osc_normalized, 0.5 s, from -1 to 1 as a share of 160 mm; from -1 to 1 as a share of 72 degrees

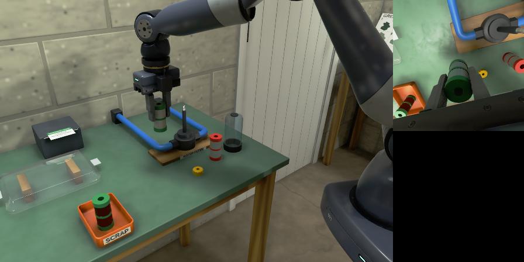R 512 -340 966, 0 0 -100, -89 -46 0, 35. Base. Camera 555 407 1305, -17 -87 -47, -98 19 -1

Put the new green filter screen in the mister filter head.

[-0.405, -0.426, 0.272, 0.000, 0.000, 0.000, 0.99, 0.000, 0.000, 0.000]
